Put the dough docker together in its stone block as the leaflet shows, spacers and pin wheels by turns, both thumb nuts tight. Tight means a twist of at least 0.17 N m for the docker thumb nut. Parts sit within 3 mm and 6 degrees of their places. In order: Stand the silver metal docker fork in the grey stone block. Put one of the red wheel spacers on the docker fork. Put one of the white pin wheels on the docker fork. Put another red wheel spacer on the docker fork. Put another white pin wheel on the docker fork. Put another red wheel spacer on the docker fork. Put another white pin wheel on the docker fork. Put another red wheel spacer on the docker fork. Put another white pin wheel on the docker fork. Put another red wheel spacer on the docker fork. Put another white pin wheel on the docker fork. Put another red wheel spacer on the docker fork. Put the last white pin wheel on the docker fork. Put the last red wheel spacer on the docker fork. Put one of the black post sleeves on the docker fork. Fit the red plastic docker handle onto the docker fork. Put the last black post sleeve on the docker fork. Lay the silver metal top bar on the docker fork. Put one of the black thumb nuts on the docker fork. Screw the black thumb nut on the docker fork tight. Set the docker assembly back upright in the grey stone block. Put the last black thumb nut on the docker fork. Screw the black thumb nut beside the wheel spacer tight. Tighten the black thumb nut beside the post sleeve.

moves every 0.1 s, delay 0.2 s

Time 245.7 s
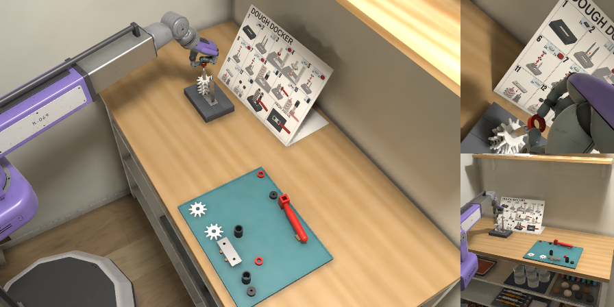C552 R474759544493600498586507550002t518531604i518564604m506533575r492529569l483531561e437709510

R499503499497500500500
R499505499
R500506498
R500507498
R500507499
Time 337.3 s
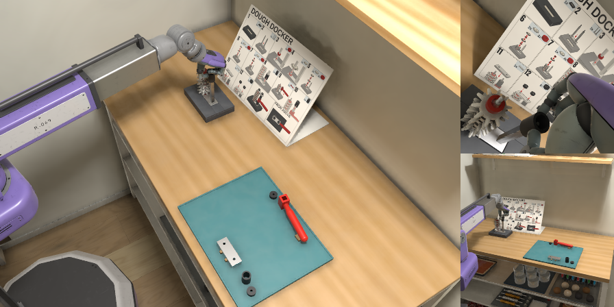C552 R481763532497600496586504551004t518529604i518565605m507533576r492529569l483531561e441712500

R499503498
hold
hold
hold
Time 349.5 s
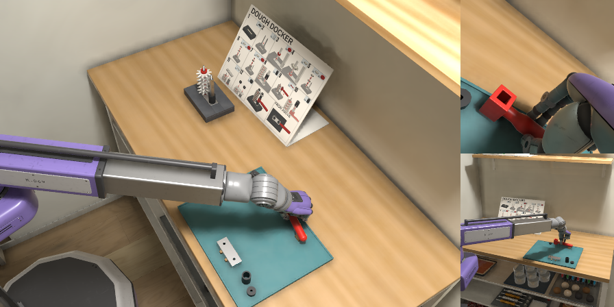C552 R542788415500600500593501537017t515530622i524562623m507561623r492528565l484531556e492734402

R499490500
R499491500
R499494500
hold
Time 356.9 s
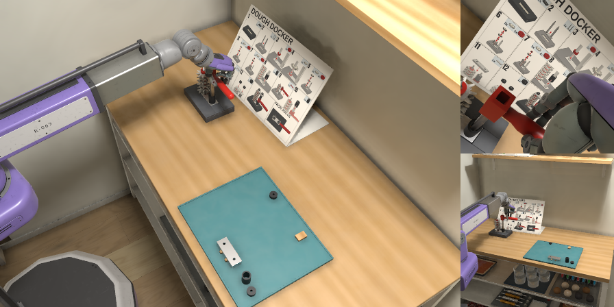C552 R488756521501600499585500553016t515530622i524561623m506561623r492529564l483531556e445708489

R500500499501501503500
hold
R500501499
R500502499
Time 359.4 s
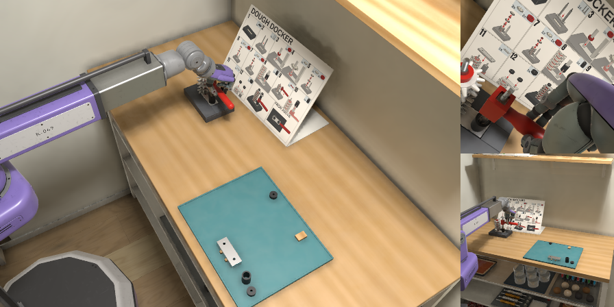C552 R488767521498600500586502552016t515530622i524561623m506561623r492529564l483531556e446716489

R500503499
R500506499
R500508499
R499507499
R499507499
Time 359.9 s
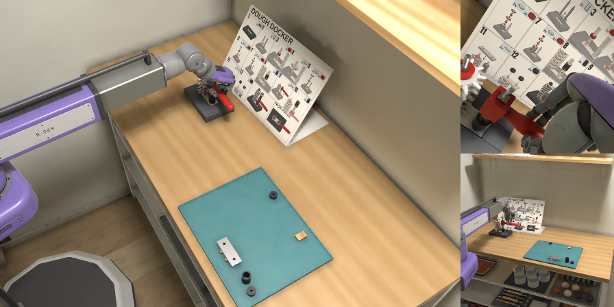C552 R488769521498600500586502552016t515530622i524561623m506561623r492529564l483531556e446718489

R499507499
R500507499
R500506499
R500505499
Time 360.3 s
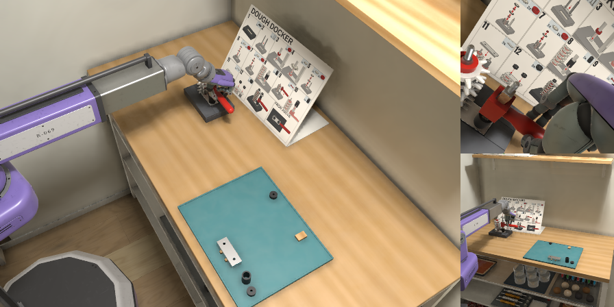C552 R488772521498600500586502552016t515530622i524561623m506561623r492529564l483531556e446721489

R499503499
R499502499
R500502499
hold
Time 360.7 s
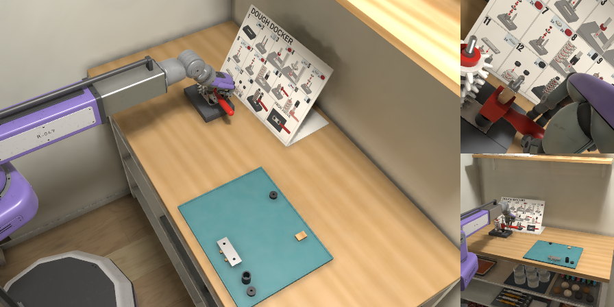C552 R488775521498600500586502552016t515530622i524561623m506561623r492529564l483531556e446723489

hold
Rt502515495i499494499
hold
hold
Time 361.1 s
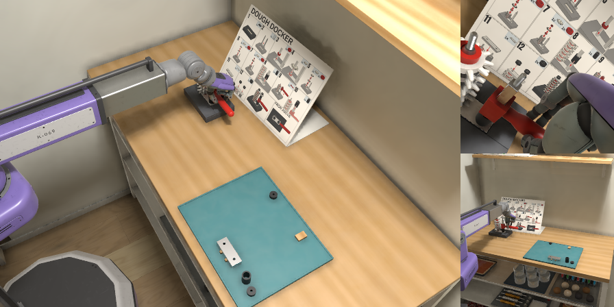C552 R488775521498600500586502552016t515530622i524561623m506561623r492529564l483531556e447723489

R499500499
hold
hold
hold
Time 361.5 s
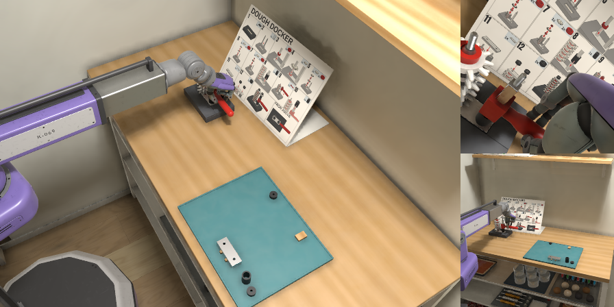C552 R488776521498600500586502552016t515529622i524561623m506561622r492529564l483531556e446724489

R500500499t500508498i499497499m500495498r500500499
Rt500501500i501500500m500501500r500500501l500500501
Rt500499500i500501500r499500500l500500499
Rm500501500r500500499l500500499
Rt500499499i500501500r500500499l501500500
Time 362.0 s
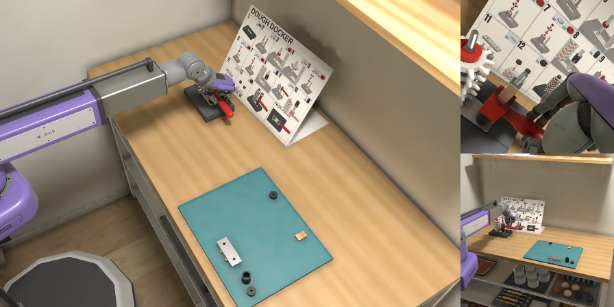C552 R488776521498600500586502552018t515528622i524561623m506561623r492529564l483531557e446724489

Ri500502501m500501500l500500501
Rt500496500i500505500m500505500r500500501
Rt500493500i500510500m500509500r500501507l500500506
Ri500510500m500510500r500501506l500500509
Rt500497500l500501510
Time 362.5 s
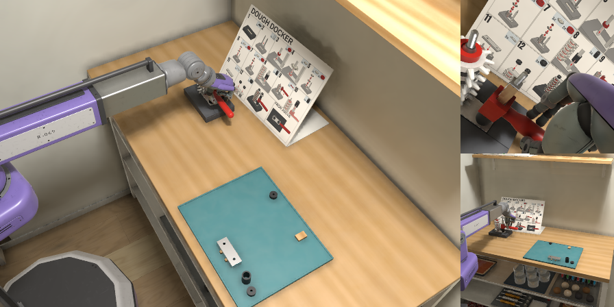C552 R488776521498600500586502552023t515526622i524564623m506564623r492529565l483531556e446724489

Ri500502499r499501503l499501505
Rr499501503l500501504
Rt500501500r499501503
Rr500501503
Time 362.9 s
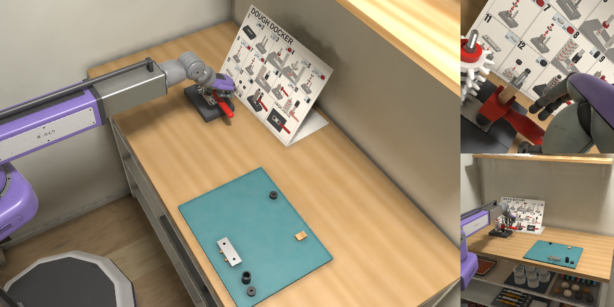C552 R488776521498600500586502552038t515521622i524574623m506574623r492530572l482532566e446724489

Rr500501503l500501502
Rr500500502l500501502
hold
Rr500500501
hold
R499497500
R499491500
R499483499l501500501
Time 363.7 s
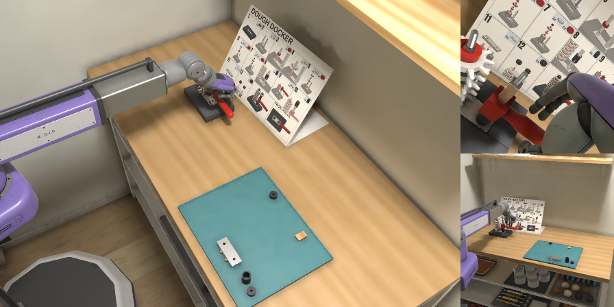C552 R488776521498600500586502552037t515521622i524573623m506574623r492532578l482533569e446724489

R500477498
R500476495
R501482487500501501500
R501489476
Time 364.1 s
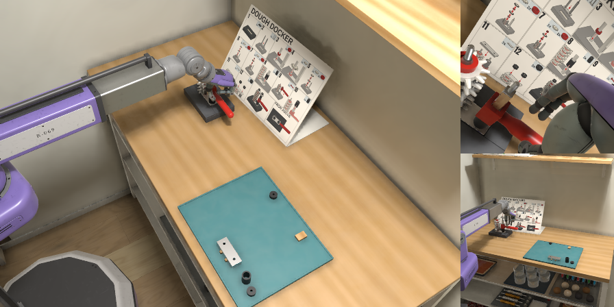C552 R488770521498600500586502552037t515522622i524573623m506574623r492532578l482533570e446719489

R503494464500502500500
R505496456
R505497453500502500500
R505498453500502500500
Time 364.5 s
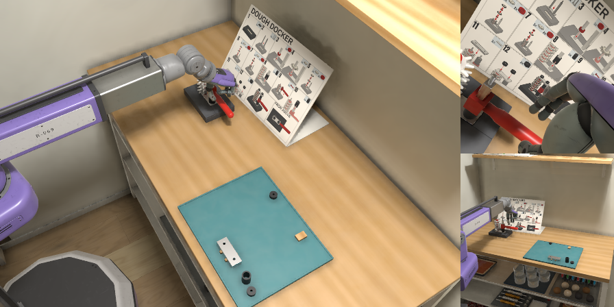C552 R489765512497600500586502550037t515522622i524573623m506574623r492532578l482533570e447715481

R504500454500502500500
R503501453499503500500
R504502453499503500500
R505502453499503499500
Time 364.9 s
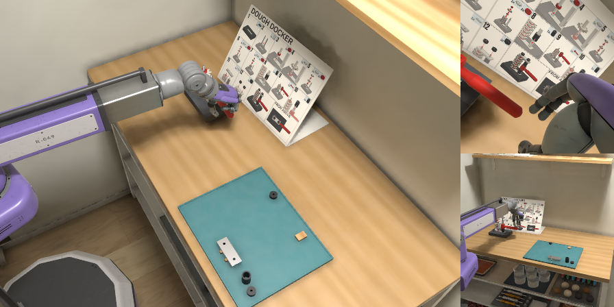C552 R491765494497600500588502548037t515522622i524573623m506574623r492532578l482533570e447715466

R505503452500503499500
R505503452500503500500
R505502452499503500500
R505502453
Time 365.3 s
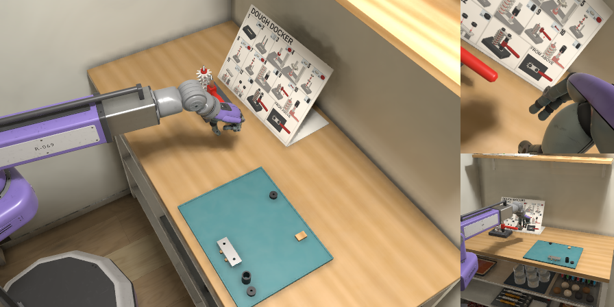C552 R494766474498600500590501544037t515522622i524573623m506574623r492532578l482533570e447716450

R504502453499502500500
R504502453500503500500
R504503454500503500500
R505504454500503499500
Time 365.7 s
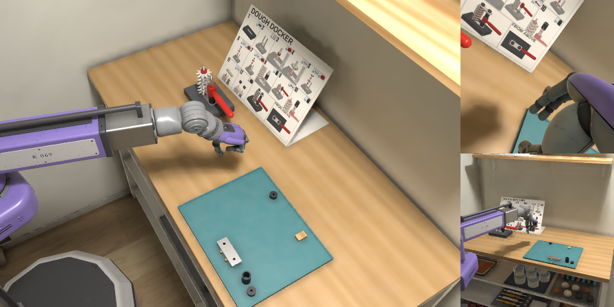C552 R496767455498600500591502542037t515522622i524573623m506574623r492532578l482533570e449717435

R505504453499503499500
R504504451499503500500
R504503451499503500500
R504503452
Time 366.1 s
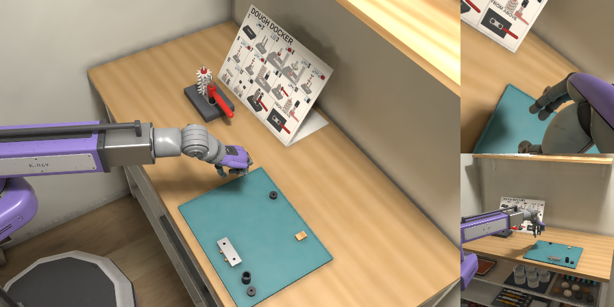C552 R499769436499600500593501538037t515522622i524573623m506574623r492532578l482533570e450718420

R505502453499503500500
R506502455500503500500
R506503454500503500500
R506503453499503499500
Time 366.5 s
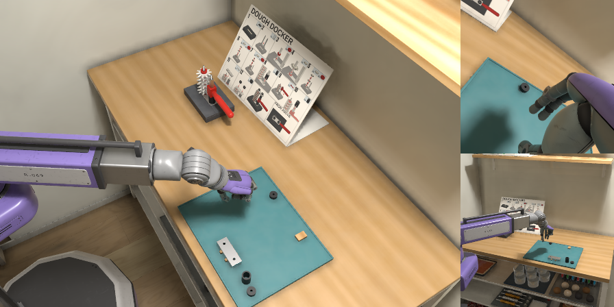C552 R501770417499600500594501535037t515522622i524573623m506574623r492532578l482533570e451719405

R505502452499503499500
R504500452499503500500
R504500452500503500500
R504502454
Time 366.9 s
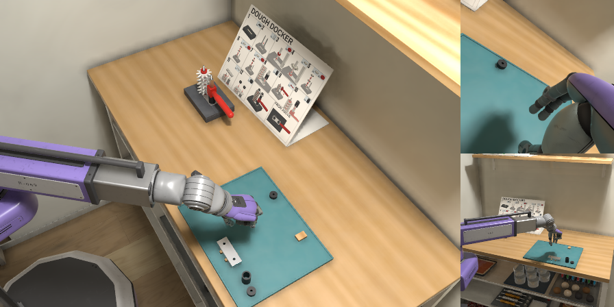C552 R504772398500600500595500531037t515522622i524573623m506574623r492532578l482533570e454721390

R504504460499502500500
R503504466499502500500
R502507473
R501509478
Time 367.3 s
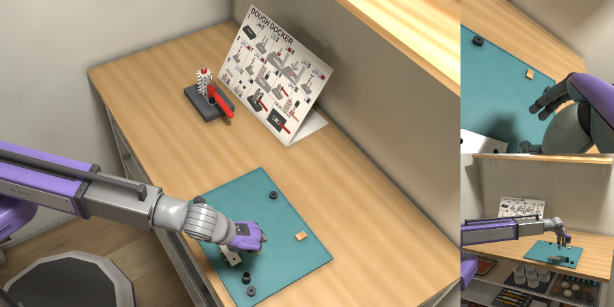C552 R506773379499600500596501528037t515522622i524573623m506574623r492532578l482533570e456721375

R502510483
R501508486
R500505492
hold
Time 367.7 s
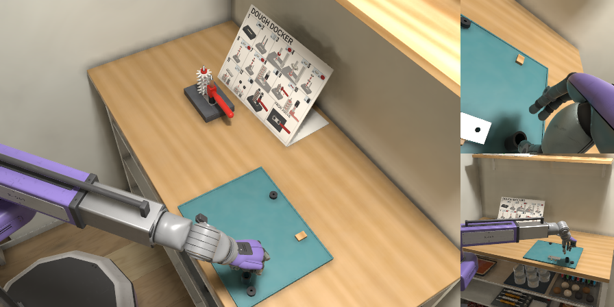C552 R507776370499600500596501527037t515522622i524573623m506574623r492532578l482533570e458724367

hold
R500499501
hold
hold
hold
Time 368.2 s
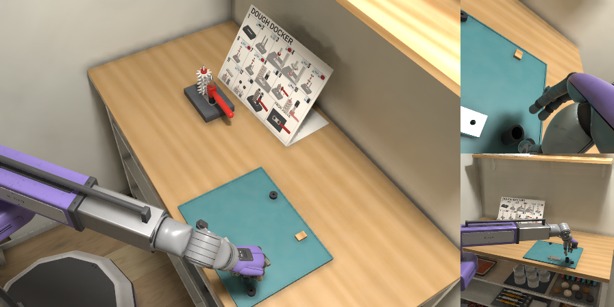C552 R508778367499600500596501527037t515522622i524573623m506574623r492532578l482533570e458726365

R499499502
hold
hold
hold
Rt500499500i500502500
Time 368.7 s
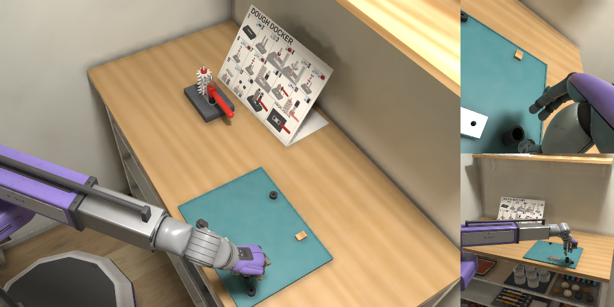C552 R508778368499600500596501527037t515522622i524573623m506574623r492532578l482533570e458726365

Rt500493501i498509500m499492497
Rt500482502i496520499m498479488
Rt500475501i496525497m499472477
Rt500477499i495520496m501473470
Rt500485498i495511496m502483477
hold
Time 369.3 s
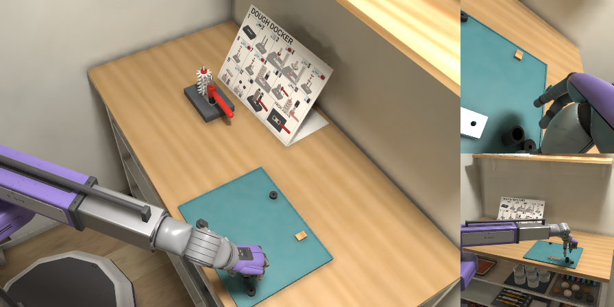C552 R508778368499600500596501527052t515505624i521592622m505554611r492532578l482533570e458726366

Rm500497495
hold
R500501501t500503500i500497501
R500505501t500507500i500494502
